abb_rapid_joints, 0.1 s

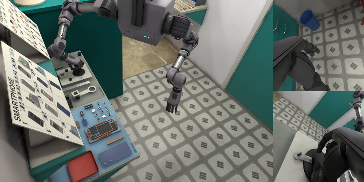R joints -30 75 114 107 -81 -120, 214 -414 891, 1 14 -99, -67 74 10, 12, tips 15 27 108, 23 65 110, 5 43 74, -11 40 66, -27 37 59. L joints -57 7 126 0 -51 0, 82 305 766, -33 10 -94, -94 8 34, 96, tips 15 12 123, 26 -105 124, 5 -106 125, -16 -106 122, -40 -102 103. Torso joints 510. Base. Camera 1024 421 1857, -62 -27 -73, -44 89 5
T_ROB_R: MoveAbsJ [-30.1,74.9,114.3,106.5,-81.3,-120.3], vmax, fine, tool0;
T_ROB_R: g_MoveTo 11.8;
T_ROB_R: Set_thumb [15.1,27.3,108.3];
T_ROB_R: Set_index [22.5,65.1,109.9];
T_ROB_R: Set_middle [5.0,43.1,73.8];
T_ROB_R: Set_ring [-11.3,40.0,65.9];
T_ROB_R: Set_little [-27.0,37.2,59.4];
T_ROB_L: MoveAbsJ [-57.4,7.0,126.0,-0.3,-51.3,0.0], vmax, fine, tool0;
T_ROB_L: g_MoveTo 96.0;
T_ROB_L: Set_thumb [15.0,12.0,123.1];
T_ROB_L: Set_index [25.9,-105.4,124.4];
T_ROB_L: Set_middle [5.0,-106.2,125.3];
T_ROB_L: Set_ring [-16.1,-106.4,121.7];
T_ROB_L: Set_little [-39.7,-102.0,103.2];
Set_torso [510.3];
Set_base [0.0,0.0,0.0];

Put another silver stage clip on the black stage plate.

T_ROB_R: MoveAbsJ [-28.8,73.1,115.3,104.4,-82.4,-116.3], vmax, fine, tool0;
T_ROB_R: g_MoveTo 10.6;
T_ROB_R: Set_thumb [15.1,28.3,108.3];
T_ROB_R: Set_index [22.5,63.1,109.9];
T_ROB_R: Set_middle [5.0,43.2,73.5];
T_ROB_R: Set_ring [-11.5,40.4,65.7];
T_ROB_R: Set_little [-27.2,37.1,59.5];
T_ROB_L: MoveAbsJ [-57.5,7.2,126.0,-0.3,-51.3,0.1], vmax, fine, tool0;
Set_base [0.0,0.1,0.0];
